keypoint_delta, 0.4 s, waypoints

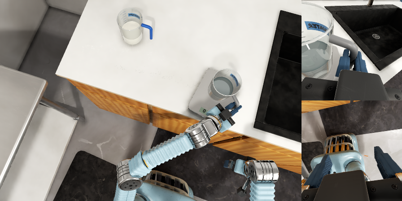R 356 1017 -47, 0 100 0, 95 0 -31, 94. L 331 919 196, 77 32 55, 58 1 -81, 13. Camera 1950, -1 97 23, 100 1 0

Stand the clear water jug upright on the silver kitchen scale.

R500500500501500500501500500 L500511499514501483487499521
